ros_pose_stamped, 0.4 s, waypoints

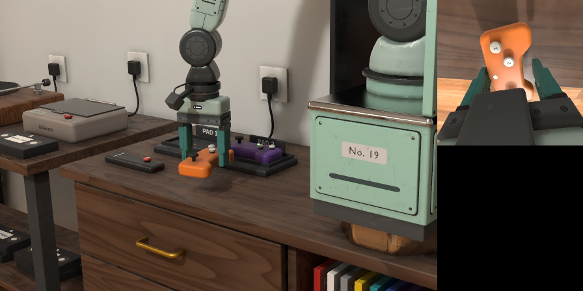R 412 33 69, 1 0 -100, -96 -28 -1, 70. Camera -545 1039 487, 65 -71 -27, -74 -67 -4
pose: {position: {x: 0.4115, y: 0.0326, z: 0.0691}, orientation: {x: -0.800, y: 0.600, z: -0.003, w: 0.001}}
gripper: {position: 0.0703}

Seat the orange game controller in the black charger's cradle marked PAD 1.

pose: {position: {x: 0.4155, y: 0.0283, z: 0.0791}, orientation: {x: -0.800, y: 0.600, z: -0.002, w: 0.001}}
gripper: {position: 0.0604}
